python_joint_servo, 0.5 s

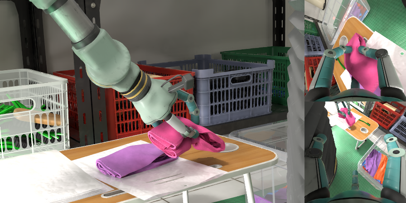R joints 10 43 -42 115 95 -48 67, 356 -54 457, 18 87 -46, 91 -32 -25, 142, tips 0 -82 147, 71 41 147, -71 41 147. L joints 18 73 -80 98 44 14 63, 349 346 351, 56 -53 -64, -82 -46 -34, 18, tips 0 17 146, 14 -9 145, -16 -9 145. Torso joints 30. Camera -608 178 594, 95 24 -19, 24 -97 -5
right.servo_j([0.171, 0.744, -0.726, 2.007, 1.664, -0.846, 1.166])
right.gripper.move(0.142)
right.move_thumb(0.000, -0.082, 0.147)
right.move_index(0.071, 0.041, 0.147)
right.move_middle(-0.071, 0.041, 0.147)
left.servo_j([0.321, 1.281, -1.388, 1.713, 0.762, 0.249, 1.104])
left.gripper.move(0.018)
left.move_thumb(0.000, 0.017, 0.146)
left.move_index(0.014, -0.009, 0.145)
left.move_middle(-0.016, -0.009, 0.145)
torso.move(0.030)

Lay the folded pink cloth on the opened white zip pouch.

right.servo_j([0.171, 0.744, -0.727, 2.006, 1.663, -0.846, 1.164])
left.servo_j([0.227, 1.249, -1.462, 1.518, 0.722, 0.514, 1.009])
left.gripper.move(0.004)
left.move_thumb(0.000, 0.012, 0.144)
left.move_index(0.008, -0.005, 0.142)
left.move_middle(-0.009, -0.005, 0.142)
